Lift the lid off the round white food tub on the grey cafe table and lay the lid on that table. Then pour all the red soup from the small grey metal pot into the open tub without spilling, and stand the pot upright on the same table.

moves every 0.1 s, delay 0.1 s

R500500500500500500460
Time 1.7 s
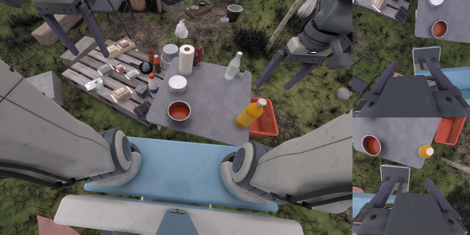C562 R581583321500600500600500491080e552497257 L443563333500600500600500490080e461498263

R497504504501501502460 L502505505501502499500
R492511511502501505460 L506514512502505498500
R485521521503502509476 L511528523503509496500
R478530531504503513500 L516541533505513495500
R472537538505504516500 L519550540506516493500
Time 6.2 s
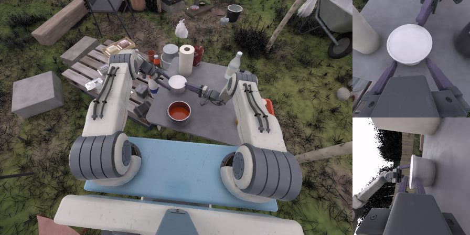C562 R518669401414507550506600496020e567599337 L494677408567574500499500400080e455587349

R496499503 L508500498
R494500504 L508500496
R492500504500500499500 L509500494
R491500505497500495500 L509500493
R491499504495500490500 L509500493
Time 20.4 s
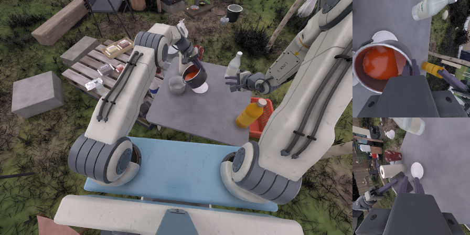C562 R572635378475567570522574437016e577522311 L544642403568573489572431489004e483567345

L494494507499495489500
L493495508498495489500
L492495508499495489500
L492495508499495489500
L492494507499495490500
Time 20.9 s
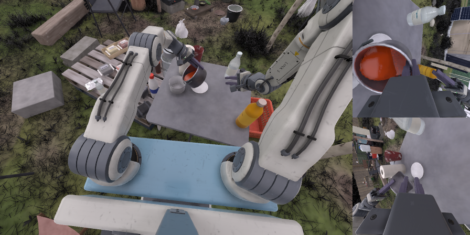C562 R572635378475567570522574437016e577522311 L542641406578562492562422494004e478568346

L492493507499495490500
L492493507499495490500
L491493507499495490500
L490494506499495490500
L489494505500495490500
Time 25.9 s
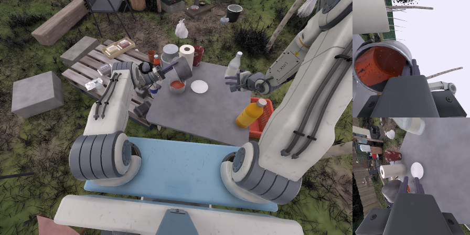C562 R572635378475567570522574437016e577522311 L507631410587463531465407488003e454595347

hold
hold
hold
hold
hold
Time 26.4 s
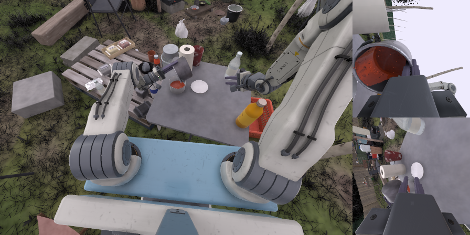C562 R572635378475567570522574437016e577522311 L507631410587463531465407488003e454595347

hold
hold
hold
hold
hold
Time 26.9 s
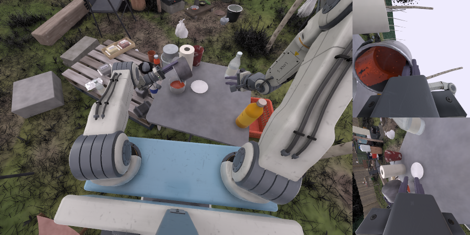C562 R572635378475567570522574437016e577522311 L507631410587463531465407488003e454595347

hold
hold
hold
hold
hold
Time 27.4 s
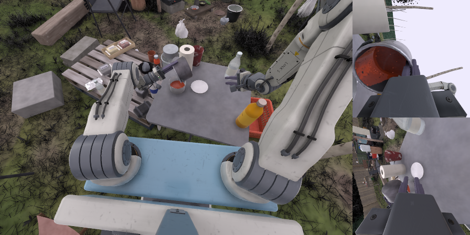C562 R572635378475567570522574437016e577522311 L507631410587463531465407488003e454595347

hold
hold
hold
hold
hold
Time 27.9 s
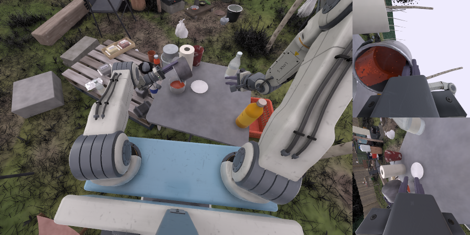C562 R572635378475567570522574437016e577522311 L507631410587463531465407488003e454595347

hold
hold
L505500501499500503500
L510501503498500507500
L518502506496500512500
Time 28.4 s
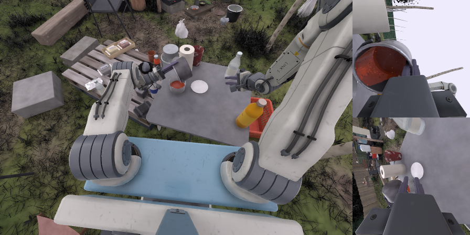C562 R572635378475567570522574437016e577522311 L508632410588465532467406489003e454594348

L524502508494500517500
L528503509493501520500
L530504510492501522500
L530505510492501523500
L530506509492500524500
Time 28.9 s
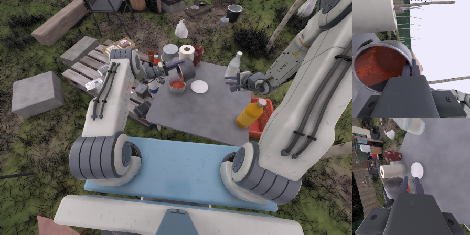C562 R572635378475567570522574437016e577523311 L518633414594492533492400498003e459580349

L529505505492501524500
L528505500493503524500
L527505493494505524500
L525505487495507523500
L524504483495509523500
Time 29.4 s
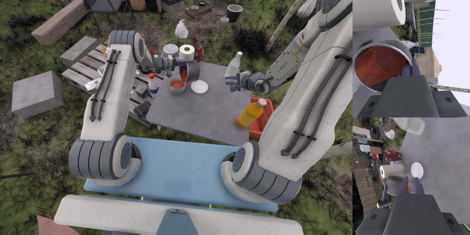C562 R572635378475567570522574437016e577522311 L530636413592528527527404507003e466564347

L523504480495510523500
L522503479495510523500
L522504477496510523500
L520506476496510523500
L517508475496509523500
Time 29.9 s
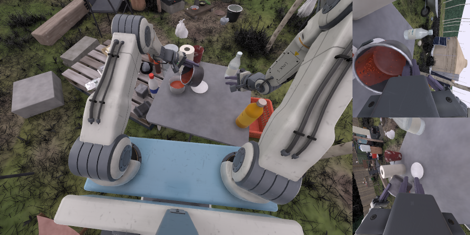C562 R572635378475567570522574437016e577523311 L537638405583554514553416507003e475553343

L512510472496507524500
L507512470496505524500
L501515467497503525500
L496519465498502525500
L493521463498501525500
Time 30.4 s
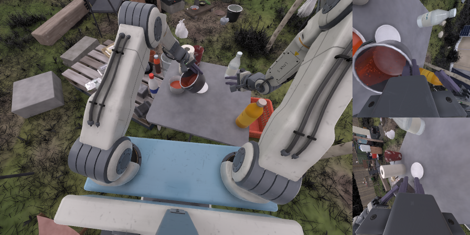C562 R572635378475567570522574437016e577523311 L540643393562578505578437507003e483545338

L492521461498501525500
L491520461498501526500
L491519460498500526500
L490519462498500526500
L489521463498500526500
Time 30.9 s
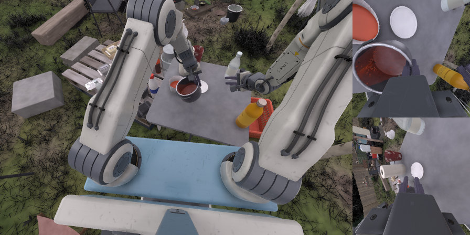C562 R572635378475567570522574437016e577523311 L537651378533594502594467507003e492539331

L490526466498500525500
L491533469499500523500
L494541477499500519500
L496546486499500514500
L498543494499500509500
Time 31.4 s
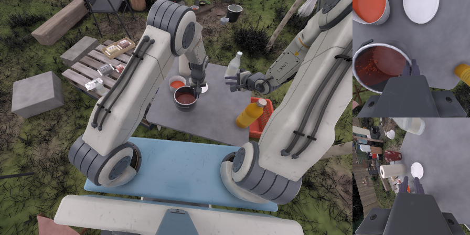C562 R572635378475567570522574437016e577522311 L534664368506600500600494507003e503545328

L498536497500500505500
L498527498500500503500
L499521498
L499513499
L500507500500500501500
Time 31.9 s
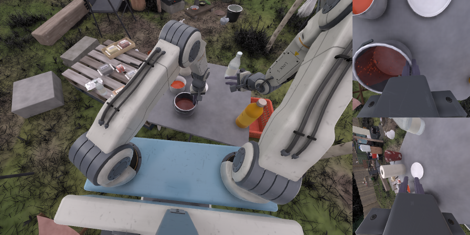C562 R572635378475567570522574437016e577522311 L533676367501600500600499507004e506554330

hold
hold
hold
hold
L499501500500500501530
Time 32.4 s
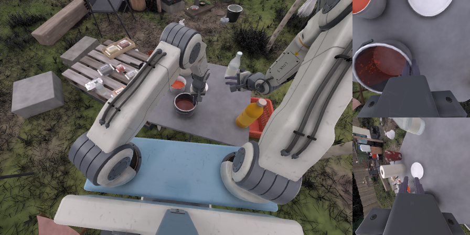C562 R572635378475567570522574437016e577523311 L533676367501600500600499507004e506555330

hold
hold
hold
hold
hold
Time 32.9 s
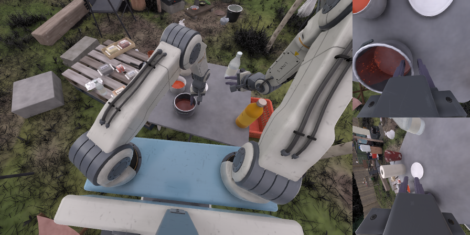C562 R572635378475567570522574437016e577523311 L533677367500600500600500507034e507555330

L500498500
L501491500
L501480500
L501466500
L499455498
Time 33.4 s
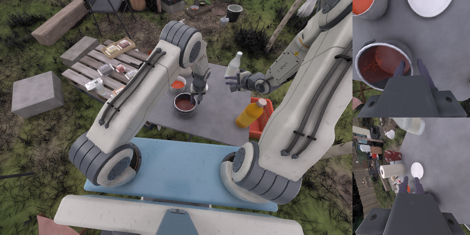C562 R572635378475567570522574437016e577523311 L533672367500600500600500507034e506551329

L493448492
L487446485
L482447480
L480450478
L482459480
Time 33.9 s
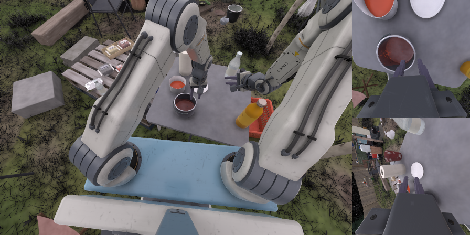C562 R572635378475567570522574437016e577523311 L529652362500600500600500507034e500534322

L485468484
L490481489
L495490494
hold
hold
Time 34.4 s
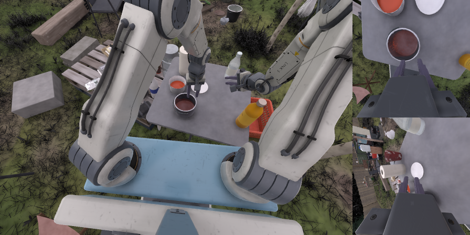C562 R572635378475567570522574437016e577523311 L525644358500600500600500507034e497526317

L500499500
hold
hold
hold
hold
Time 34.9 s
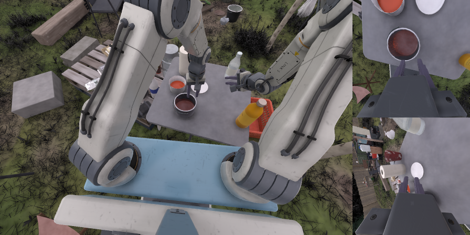C562 R572635378475567570522574437016e577522311 L525644358500600500600500507034e497526317

hold
hold
hold
hold
hold
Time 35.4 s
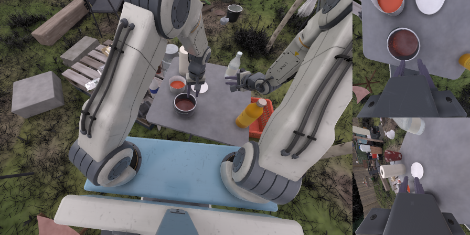C562 R572635378475567570522574437016e577522311 L525644358500600500600500507034e497526317

hold
hold
hold
hold
hold
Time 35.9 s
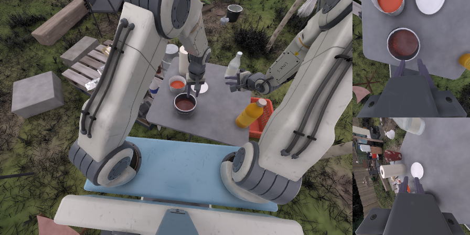C562 R572635378475567570522574437016e577522311 L525644358500600500600500507034e497526317

done
